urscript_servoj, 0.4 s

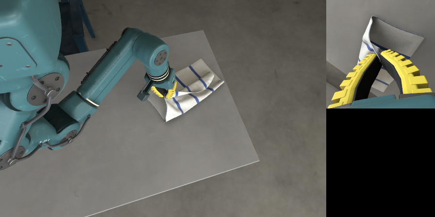R joints -33 -50 69 89 -14 -101 -26, 293 57 110, 23 -13 -96, -79 55 -26, 0. Torso joints 261. Camera 121 -228 817, 19 31 -93, 95 -30 10
servoj([-0.5750, -0.8695, 1.2058, 1.5596, -0.2395, -1.7620, -0.4494])
rq_move(255)
set_torso([0.261])

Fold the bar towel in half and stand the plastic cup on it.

servoj([-1.1978, -0.9253, 0.9329, 1.4763, -0.7201, -1.5570, 0.1097])
rq_move(254)
